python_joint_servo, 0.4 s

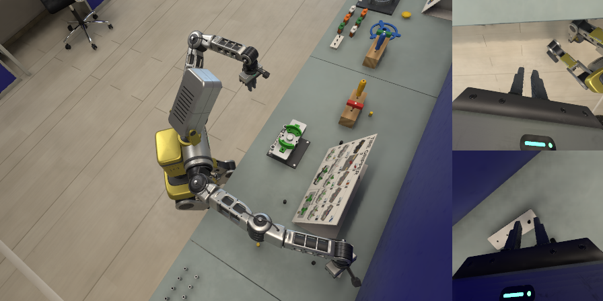R joints 105 53 -119 28 -79 81 39, 506 -635 59, 8 -19 -98, -91 -42 0, 26. L joints -34 129 58 107 -55 94 -12, 375 241 197, -1 0 -100, -86 -51 0, 16. Torso joints 301. Base. Camera 210 -689 1316, -2 48 -88, 97 -19 -13
right.servo_j([1.833, 0.921, -2.071, 0.491, -1.373, 1.415, 0.681])
right.gripper.move(0.026)
left.servo_j([-0.601, 2.254, 1.004, 1.875, -0.963, 1.646, -0.204])
left.gripper.move(0.016)
torso.move(0.301)
base.move(0.000, 0.000, 0.000)

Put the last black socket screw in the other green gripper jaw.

right.servo_j([1.800, 0.947, -2.067, 0.537, -1.371, 1.371, 0.698])
